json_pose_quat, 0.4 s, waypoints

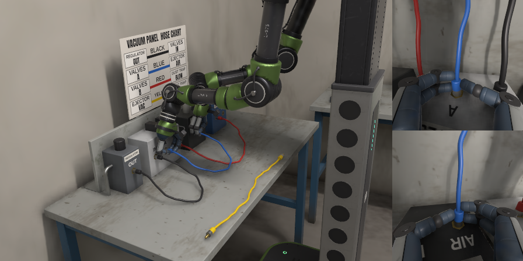R 497 30 866, 9 22 -97, -12 97 21, 8, tips 0 -12 127, 12 12 130, -12 14 131. L 497 230 866, 8 -22 -97, 13 97 -20, 8, tips 0 12 127, 12 -12 130, -12 -14 131. Base. Camera -307 1271 1469, 51 -78 -37, -85 -53 -6
{"right": {"position": [0.497, 0.030, 0.866], "rotation": [0.051, -0.056, 0.991, 0.107], "gripper": 0.008, "thumb": [0.000, -0.012, 0.127], "index": [0.012, 0.012, 0.130], "middle": [-0.012, 0.014, 0.131]}, "left": {"position": [0.497, 0.230, 0.866], "rotation": [0.048, 0.058, 0.991, -0.106], "gripper": 0.008, "thumb": [0.000, 0.012, 0.127], "index": [0.012, -0.012, 0.130], "middle": [-0.012, -0.014, 0.131]}, "base": [0.000, 0.000, 0.000]}

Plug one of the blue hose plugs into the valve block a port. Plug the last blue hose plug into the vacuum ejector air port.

{"right": {"position": [0.489, 0.025, 0.886], "rotation": [0.052, -0.052, 0.992, 0.106], "gripper": 0.032, "thumb": [0.000, -0.024, 0.129], "index": [0.012, 0.023, 0.130], "middle": [-0.012, 0.023, 0.130]}, "left": {"position": [0.489, 0.236, 0.885], "rotation": [0.048, 0.054, 0.992, -0.106], "gripper": 0.032, "thumb": [0.000, 0.024, 0.129], "index": [0.012, -0.023, 0.131], "middle": [-0.012, -0.023, 0.130]}, "base": [-0.001, 0.000, 0.001]}
